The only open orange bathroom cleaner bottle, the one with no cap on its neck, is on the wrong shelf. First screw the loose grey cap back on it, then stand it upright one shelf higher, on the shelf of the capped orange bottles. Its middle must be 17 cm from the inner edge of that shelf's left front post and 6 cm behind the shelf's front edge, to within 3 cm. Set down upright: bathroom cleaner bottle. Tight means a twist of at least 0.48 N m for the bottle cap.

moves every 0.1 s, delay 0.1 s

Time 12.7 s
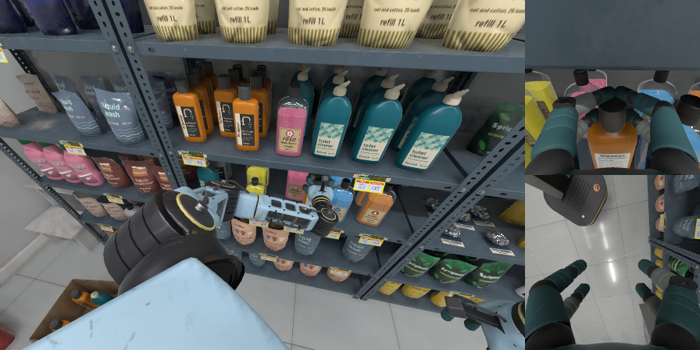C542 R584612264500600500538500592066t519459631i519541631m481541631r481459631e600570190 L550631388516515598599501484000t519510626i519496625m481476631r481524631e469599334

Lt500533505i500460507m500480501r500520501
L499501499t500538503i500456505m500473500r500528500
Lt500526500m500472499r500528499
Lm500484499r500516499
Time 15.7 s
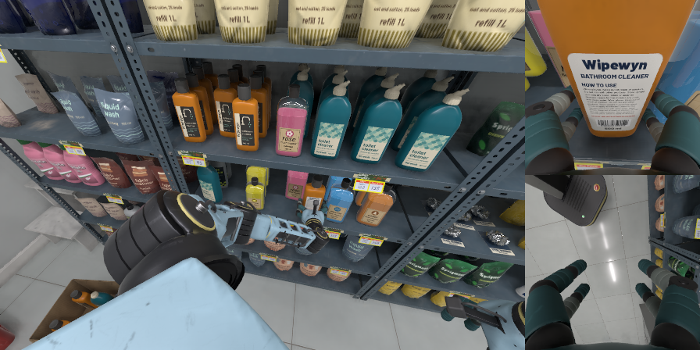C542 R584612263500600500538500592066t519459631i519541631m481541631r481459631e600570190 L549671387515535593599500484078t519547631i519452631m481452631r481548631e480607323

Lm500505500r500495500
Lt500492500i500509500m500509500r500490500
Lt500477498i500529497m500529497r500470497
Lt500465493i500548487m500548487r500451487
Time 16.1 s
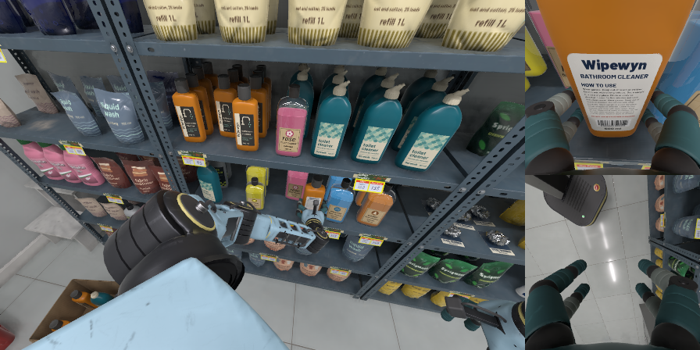C542 R584612263500600500538500592066t519459631i519541631m481541631r481459631e600570190 L549671387515535593599500484074t519545631i519455631m481455631r481546631e480607323

Lt500463492i500553483m500554483r500447483
Li500553482m500554482
Lt500465492
hold
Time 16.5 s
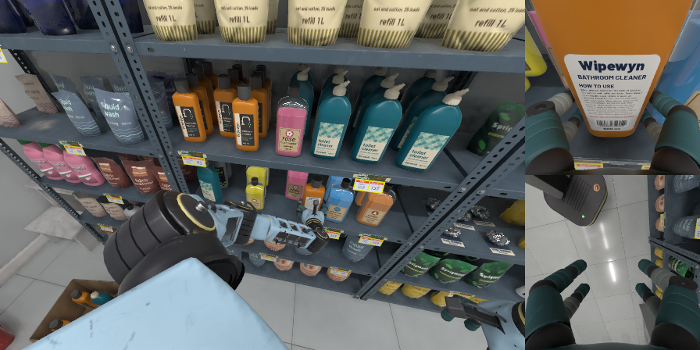C542 R584612263500600500538500592066t519459631i519541631m481541631r481459631e600570190 L549671387515535593599500484071t519543631i519456631m481455631r481544631e480607323

hold
L498492496
L497487491
L495485479
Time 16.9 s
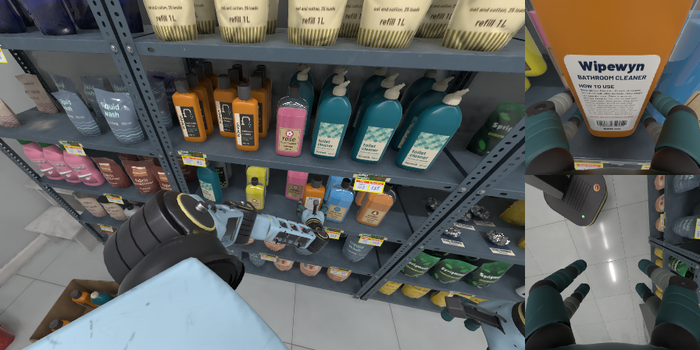C542 R584612263500600500538500592066t519459631i519541631m481541631r481459631e600570190 L549671387515535592599500484071t519543631i519456631m481455631r481544631e479607323

L493488467
L491492453
L489494443501501500500
L490495436501504500500
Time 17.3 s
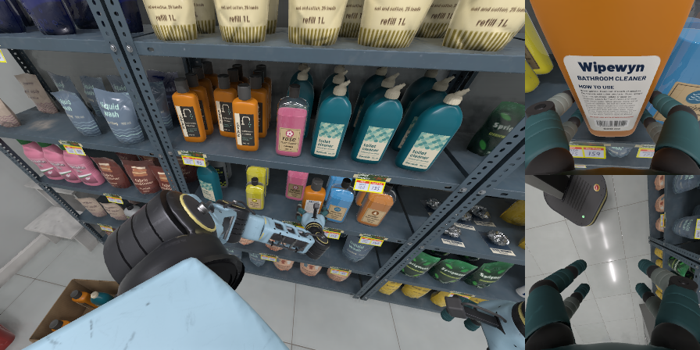C542 R584612263500600500538500592066t519459631i519541631m481541631r481459631e600570189 L547667377515535592599500484071t519543631i519456631m481455631r481543631e472608323

L493496434501509500500
L499496443500515500500
L505497456500520500500
L510497469501523500500
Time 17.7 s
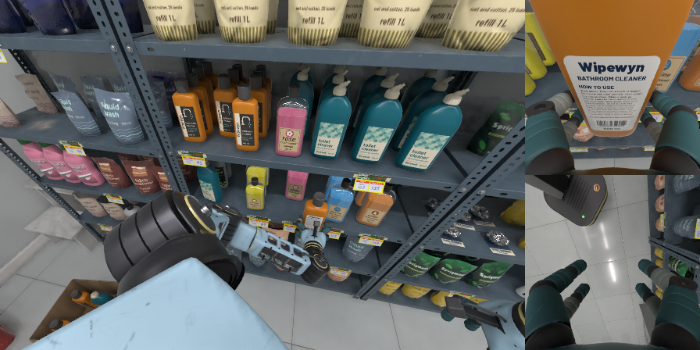C542 R584612263500600500538500592066t519459631i519541631m481541631r481459631e600570190 L545666360523535591597500476071t519543631i519456631m481455631r481543631e467610322

L512498476501525500500
L513498479501526499500
L513498479500526499500
L512497479500526500500
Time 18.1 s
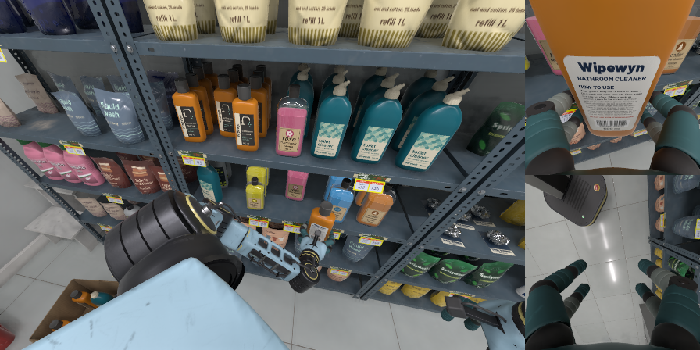C542 R584612263500600500538500592066t519459631i519541631m481541631r481459631e600570190 L549666351545534583588500452071t519543631i519456631m481455631r481543631e462607325

L512497478500527500500
L511497477500527500500
L511498477500527500500
L510498476500526500500
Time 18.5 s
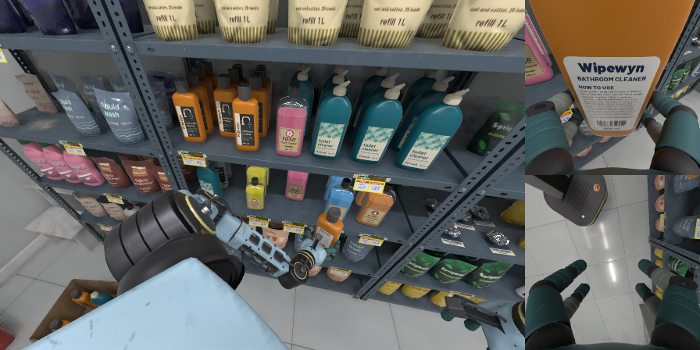C542 R584612263500600500538500592066t519459631i519541631m481541631r481459631e600570190 L554666343568534565569500427071t519543631i519456631m481455631r481543631e458602329

L509497476500526500500
L508497475500526500500
L507497474500527500500
L506497474500527500500
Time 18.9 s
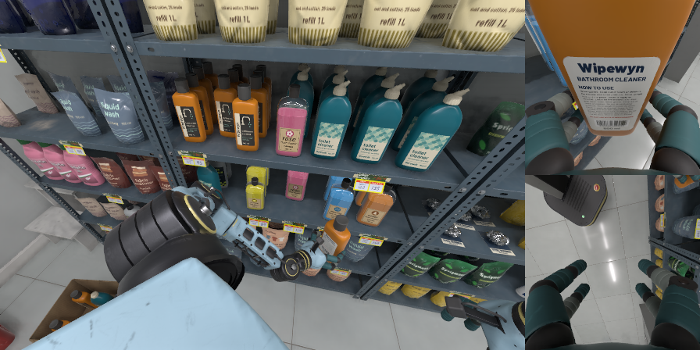C542 R584612263500600500538500592066t519459631i519541631m481541631r481459631e600570190 L558665335583535543546500411071t519543631i519456631m481455631r481543631e455598332

L506497474500527499500
L505498474500527500500
L504498473500526500500
L503498473501526500500
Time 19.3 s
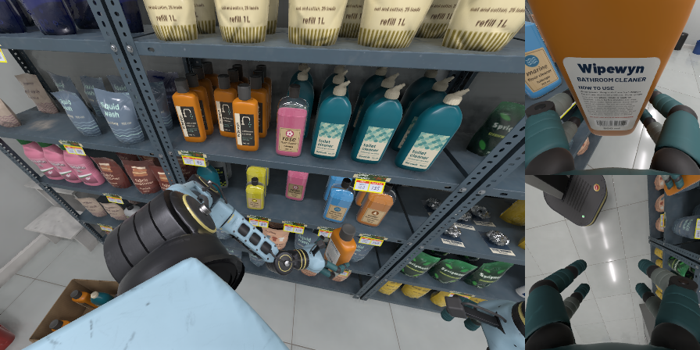C542 R584612263500600500538500592066t519459631i519541631m481541631r481459631e600570190 L560665328592534521523500403071t519543631i519456631m481455631r481543631e454596334

R498500500 L501498473501526500500
R494500506500497500500 L500498473501527500500
R488500515500494500500 L499498474500526500500
R482499525500490500500 L499498475500526500500
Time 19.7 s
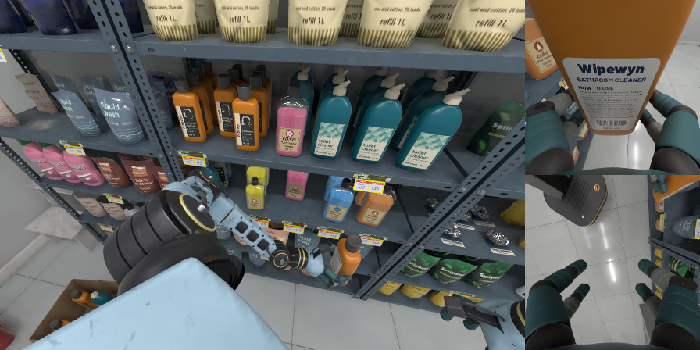C542 R584612264500600500538500593066t519459631i519541631m481541631r481459631e600570190 L561665319594534495495500400071t519543631i519456631m481455631r481543631e455593336

R477499533500487500500 L498499475500526501500
R471499541501484499500e489493546 L497498475500526501500
R467499547501482499500e486486551 L496498477500525501500
R464500551501480499500 L496498478500523500500
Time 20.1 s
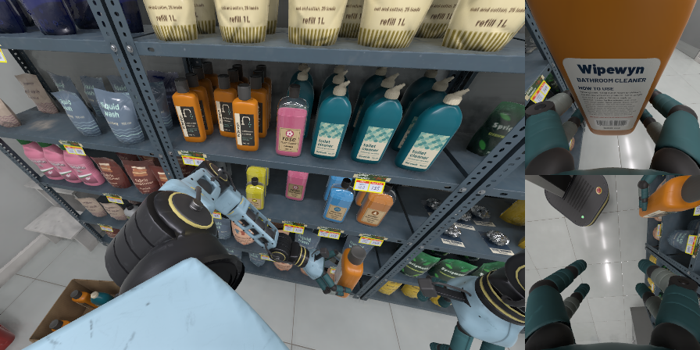C542 R577612275500600499524501597066t519459631i519541631m481541631r481459631e597568205 L560665310588534467465500406071t519543631i519456631m481455631r481543631e464588341

R464501552501480500500 L496498481501520500500
R466503548501481500500 L497498484501517500500
R469506543501484500500 L498498487500514500500
R474508535501487500500 L499498491
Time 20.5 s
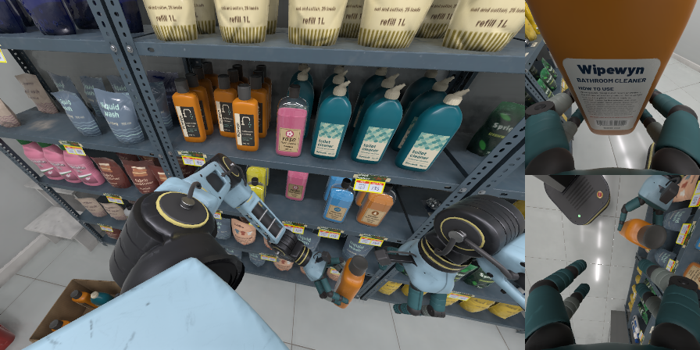C542 R567612289500600499505501600066t519459631i519541631m481541631r481459631e591565218 L559665304580534451448500415071t519543631i519456631m481455631r481543631e469585342

R479509528502490500500 L499498494500505500500
R486506518502493500500
hold
hold
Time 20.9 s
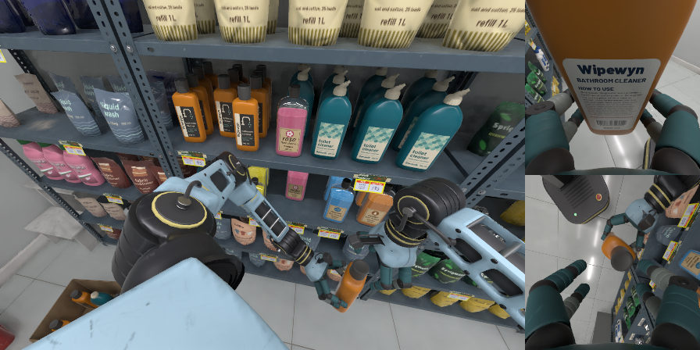C542 R560615300500600499492501600066t519459631i519541631m481541631r481459631e584565228 L558665302576534445441500419071t519543631i519456631m481455631r481543631e472584342

hold
hold
hold
hold
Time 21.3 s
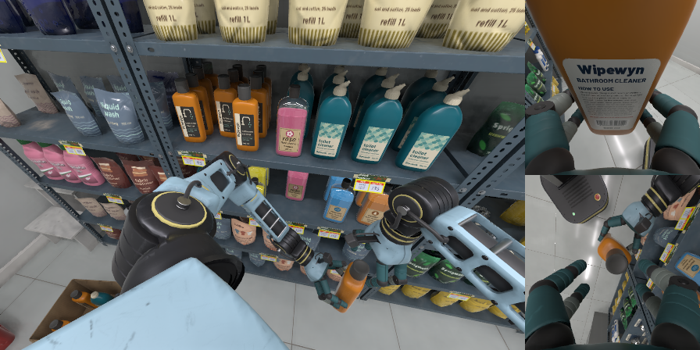C542 R559615301500600500491500600066t519459631i519541631m481541631r481459631e584565228 L558665302576534445441500419071t519543631i519456631m481455631r481543631e472584342

Rt500505500i500495500m500495500r500505500 L500498498501500501500
L500498497502501503500
Rt500505500i500495500m500495500r500505500 L500498497503501503500
R500501498t500504500i500495500m500495500r500505500 L500498497503500503500
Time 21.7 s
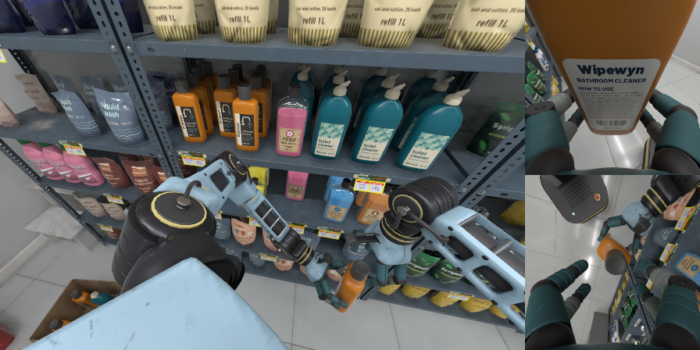C542 R559615301500600500491500600058t519463631i519537631m481537631r481463631e584565228 L559665302575536445441500419071t519543631i519456631m481455631r481543631e472583343

R500508498t500508499i500488499m500488499r500512499 L499498498502500502500
R500516498t500502500i500497500m500497500r500503500
R500522498t500511498i500484497m500484497r500516497
R500525498t500498500i500503500m500503500r500497500
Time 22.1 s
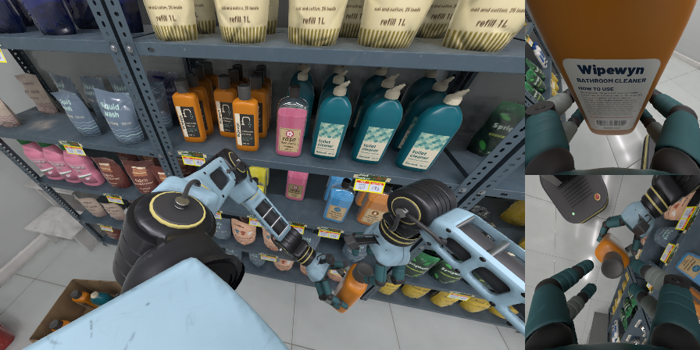C542 R559618301500600500491500600045t519469631i519530631m481530631r481470631e584567228 L558664301574539445441500420071t519543631i519456631m481455631r481543631e472583343

R500524498t500497501
R500521498
R500514498
hold
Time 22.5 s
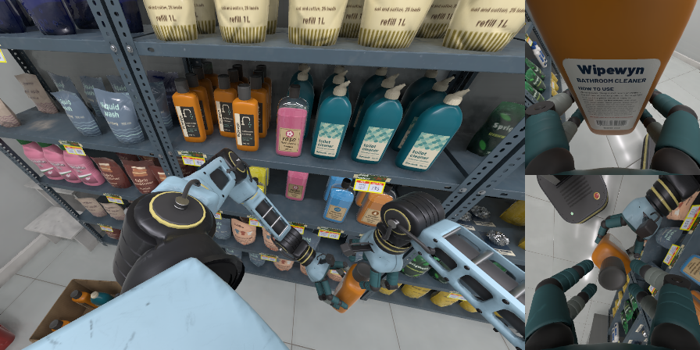C542 R559626301500600500491500600048t519467631i519532631m481532631r481468631e583570228 L558665301574539445441500420071t519543631i519456631m481455631r481543631e472582343

hold
hold
hold
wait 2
L500498498
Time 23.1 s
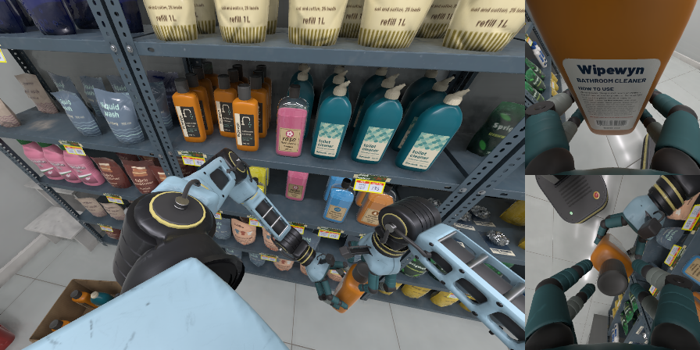C542 R560627301500600500491500600050t519467631i519533631m481533631r481467631e583570227 L558665301574539445441500420071t519543631i519456631m481455631r481543631e472583343

R500498498
hold
hold
hold
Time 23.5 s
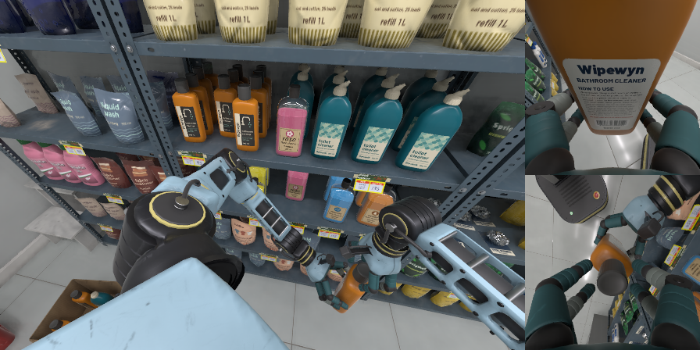C542 R560627301500600500491500600050t519467631i519533631m481533631r481467631e583570227 L558664301574539445441500420071t519543631i519456631m481455631r481543631e472583343

Rt500505499i500495500m500495500r500505500
hold
Rt500505500
Rt500505500i500495500m500495500r500505500
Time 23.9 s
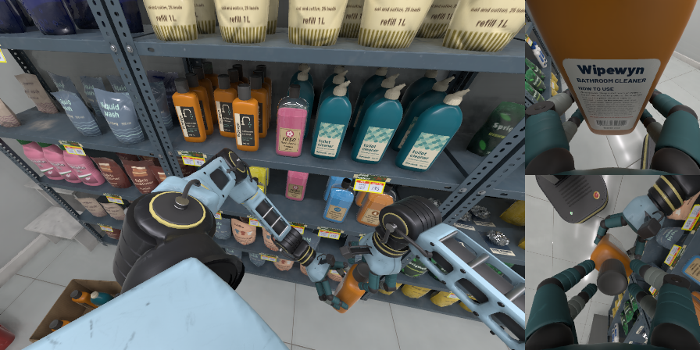C542 R560627301500600500491500600042t519471631i519529631m481529631r481471631e583570227 L558664301574539445441500420071t519543631i519456631m481455631r481543631e472583343

Ri500496500m500496500r500504500
Rt500505500i500496500m500496500r500504500
Rt500505500i500496500m500496500r500504500
Ri500496500m500496500r500504500
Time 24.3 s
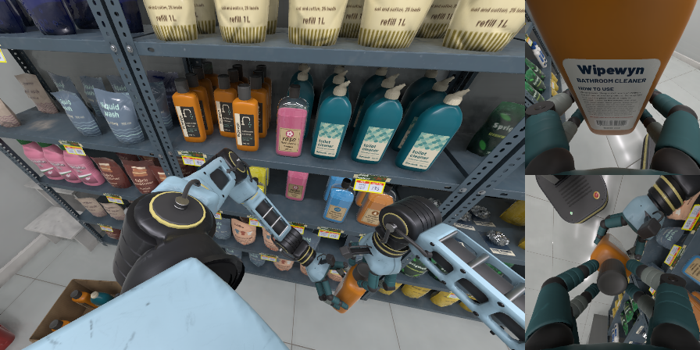C542 R560627301500600500491500600033t519476631i519525631m481525631r481475631e583570227 L558664301574539445441500420071t519543631i519456631m481455631r481543631e472583343

Rt500505500i500496500m500496500r500504500
Rt500504500i500496500m500496500r500504500
Rt500504500i500496500m500496500r500504500
Rt500505500i500496500m500496500r500504500
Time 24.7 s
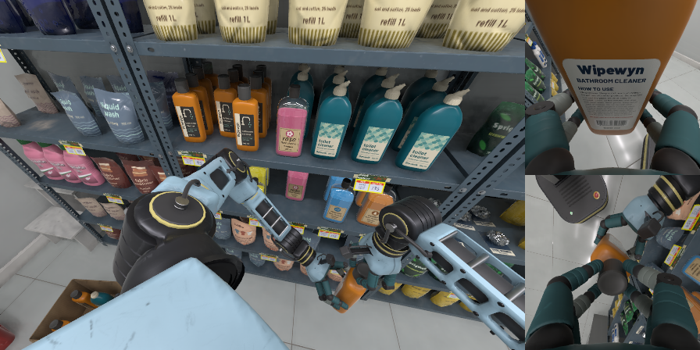C542 R560627301500600500491500600022t519482631i519520631m481520631r481480631e583570227 L558664301574539445441500420071t519543631i519456631m481455631r481543631e472583343

Rt500499500i500496500m500496500r500504500
Rt500499500i500501500m500496500r500504500
Rt500502500i500499500m500499500r500500501
Rt500514495i500483494m500485494r500516494
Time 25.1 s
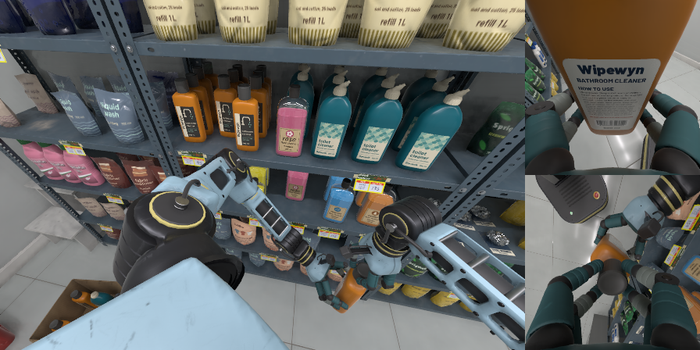C542 R560627301500600500491500600022t519481631i519520631m481518631r481482631e583570227 L558664301574539445441500420071t519543631i519456631m481455631r481543631e472583343

Rt500522490i500470485m500473486r500528485
Rt500523488i500467482m500468482r500532481
Rt500522488i500467480m500468481r500531481
Rt499524487i500464477m500465477r500534478
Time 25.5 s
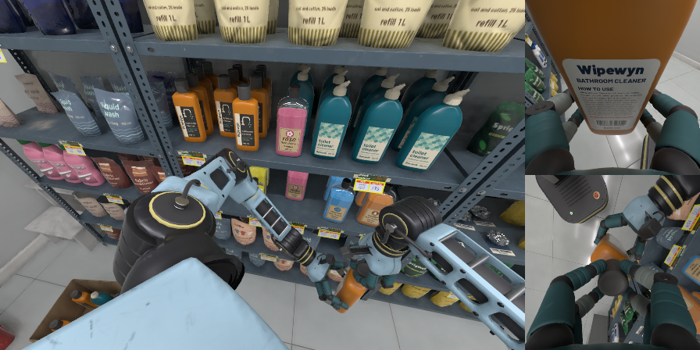C542 R560627301500600500491500600014t519486630i519516630m481515630r481486630e583570227 L558664301574538445440500420071t519543631i519456631m481455631r481543631e472582343

Rt499526485i500461473m500462473r500537474
R499499498500503500500t499527484i500459471m500461472r500538472
R499499498500516500500 L499499498501498500500
R499499498500533500500t499525487i500462475m500464476r500535476 L499499498501495500500
R499499498500551500500t499520490i500469482m500471483r500529483 L499499498501492500500
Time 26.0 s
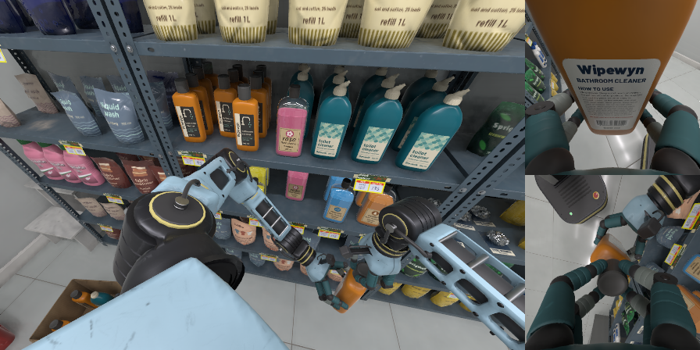C542 R560627301500600500495500600013t520486629i519515630m481514629r481487629e583570227 L558664301574539445441500419071t519543631i519456631m481455631r481543631e472582343

R499499498500563500500t499519491i500470483m500472484r500528484e496509501 L499499497500491499500
R499499498500570500500t499522489i500466480m500468480r500532480 L499499497500490499500
R500499499500573500500t499525486i500463475m500464476r500535476 L499499497500490500500
R500499499500574500500t499527484i500460471m500461472r500538472 L499499497501490500500
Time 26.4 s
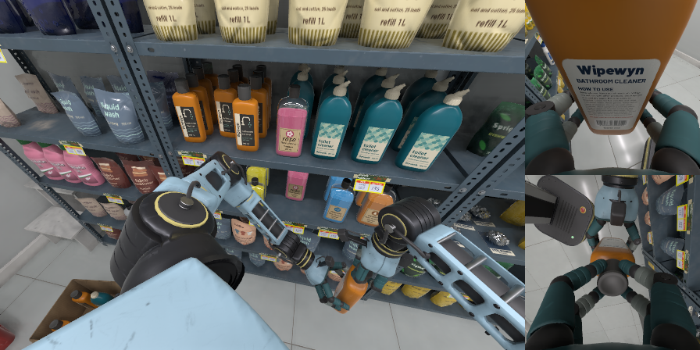C542 R560627301500600500552500585013t520486629i519516630m481514630r481486630e582572227 L559665301579538452448500415071t519543631i519456631m481455631r481543631e468585342

R500499499501574500500 L499499498501490500500
R499499498501574500500 L499499497501490499500
R499499498501574500500e496511500 L499499497500490499500
R499499498501574500500 L499499497500489499500
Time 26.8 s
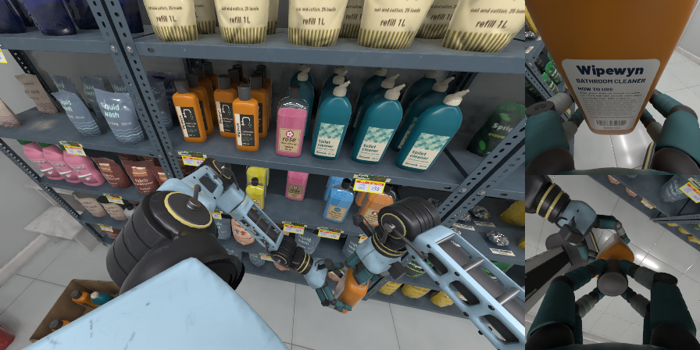C542 R560628301500600500598500522012t520487629i519515630m481513629r481487629e582575227 L559665301584539461458500409071t519542631i519455631m481455631r481543631e462588340

R500499499500574500500 L499499497500489500500e483515488
R500499499500574500500 L499499497501489500500
R499499499501574500500e493513500 L499499497501490500500
R499499498501574500500 L499499497501490499500
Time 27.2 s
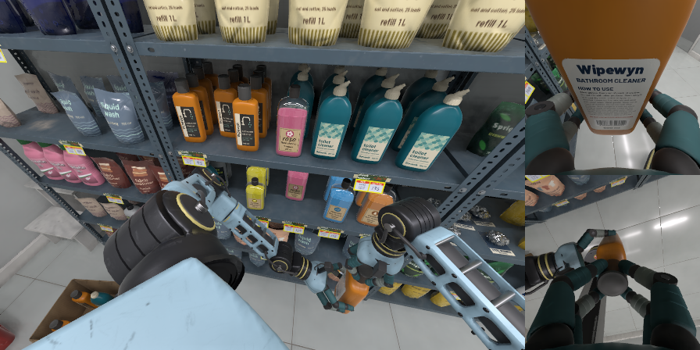C542 R560628301500600500584500445012t520487629i519515630m481513629r481487629e580578227 L559664301588539471468500405071t519543631i519455631m481455631r481543631e456593336

R499499498501575500500 L499499497501490499500
R500499498500575500500 L499499497500490499500e484517481
R500499499500575500500 L499499497500489500500
R500499499500574500500 L499499497500489499500
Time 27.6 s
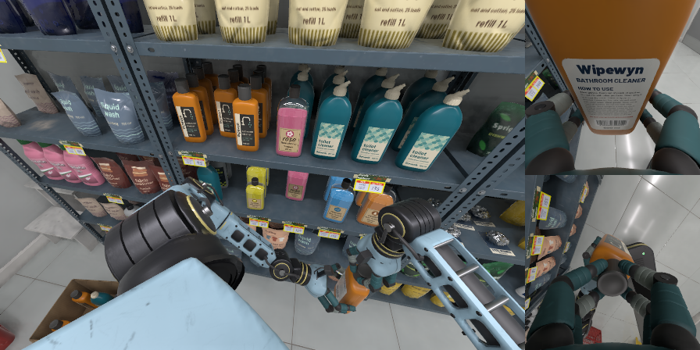C542 R560628301500600500519500402012t520487629i519515630m481513629r481487629e578582227 L559664301590538480478501402071t519543631i519455631m481455631r481543631e451597331

R499499499500574500500e495506501 L499499497500489499500
R499499498500574499500 L499499497501489499500
R500499498500574499500t498526486i501460472m501462473r501538472e499500501 L499499497501489500500
R500499498500574499500i501460472m501462473r501538472 L500499497500490500500
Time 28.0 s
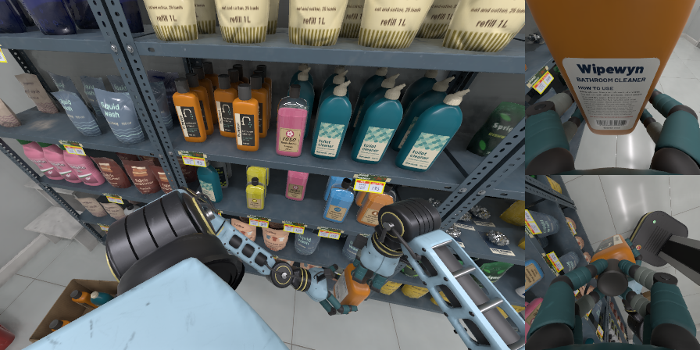C542 R560628301500600500442500418012t520487629i519515630m481513629r481487629e576585227 L559664301592538491490501401071t519543631i519455631m481455631r481543631e448601327

R500499499501574500500i501460472m501462473r501538472e501498500 L499499497500490500500t500465493i501552483
R500499499501574500500i501461472m501462472r501538472 L499500497500490500500
R500499499501575500500i501461472m501462472r501538472e502497500 L499499497500490499500
R500499498500575500500i501461472m501462472r501538472 L500499497500490499500
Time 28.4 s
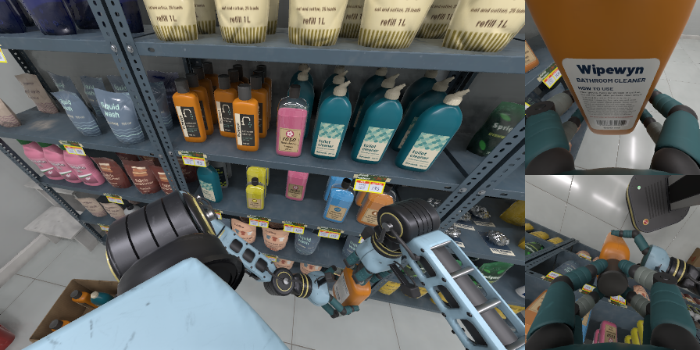C542 R560628301500600500400500494012t520487629i519515630m481513629r481487629e576586227 L559665300592539502502501400071t519542631i519455631m481455631r481543631e448603325

R500499498500573500500i501461472m501462473r501538472 L500499497500490499500
R499499498500563500500i501461472m501462473r501538472 L500499497500491500500
R499499498500550500500t498524487i502464476m502465476r502535476 L499499498500492500500
R499498499500533500500t498527485i502461472m502461472r502537472
